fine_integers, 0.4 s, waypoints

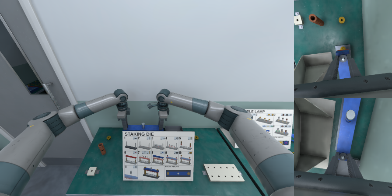R 654 -104 974, 0 0 -100, 100 0 0, 29. L 658 151 973, 0 0 -100, 100 0 0, 29. Base. Camera 147 -1 1553, 84 -1 -55, -1 -100 0
65432,-10368,97446,22185,22237,28,2912,65759,15093,97320,22146,22249,-19,2912,0,0,0

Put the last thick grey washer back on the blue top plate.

65450,-10337,96880,22188,22237,24,2531,65818,15129,96702,22149,22245,-8,2539,-9,-2,0
